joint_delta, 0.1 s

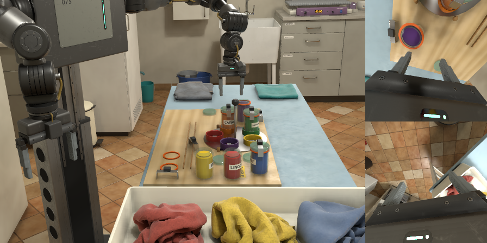R joints -59 139 30 105 -47 13 147, 500 -397 1067, 0 0 -100, 0 100 0, 110. L joints 88 83 -113 113 -67 -10 -107, 334 534 976, 0 0 -100, -71 -70 0, 72. Torso joints 885. Base. Camera 1371 -865 1522, -64 68 -36, 74 68 -4

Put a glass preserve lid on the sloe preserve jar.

R499500500499500500499500 L455553482554549454485500 B500500500
